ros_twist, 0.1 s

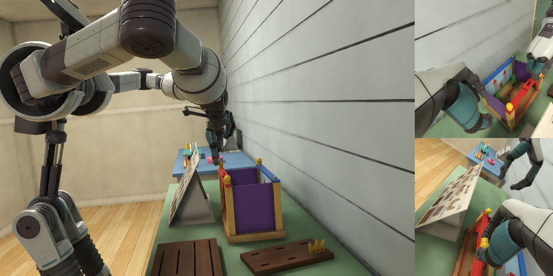R 548 -14 1036, -1 -4 -100, 18 98 -4, 10, tips 22 37 153, 23 80 155, 9 54 83. L 584 215 1102, -13 -26 -96, -89 45 0, 38, tips 21 -29 153, 30 -87 154, 6 -87 155. Base. Camera 473 -1225 1252, 4 99 -11, 100 -5 -9

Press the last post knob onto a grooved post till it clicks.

right_twist: {linear: {x: -0.128, y: -0.042, z: -0.061}, angular: {x: 0.01, y: 0.04, z: -0.29}}
right_gripper: {position: 0.001}
right_thumb: {thumb_x: 0.000, thumb_y: 0.000, thumb_z: 0.000}
right_index: {index_x: 0.000, index_y: 0.000, index_z: 0.000}
right_middle: {middle_x: 0.000, middle_y: 0.000, middle_z: 0.000}
left_twist: {linear: {x: 0.000, y: 0.000, z: 0.000}, angular: {x: 0.00, y: 0.00, z: 0.00}}
left_gripper: {position: 0.038}
left_thumb: {thumb_x: 0.000, thumb_y: 0.000, thumb_z: 0.000}
left_index: {index_x: 0.000, index_y: 0.000, index_z: 0.000}
left_middle: {middle_x: 0.000, middle_y: 0.000, middle_z: 0.000}
cmd_vel: {linear: {x: 0.000, y: 0.000}, angular: {z: 0.00}}
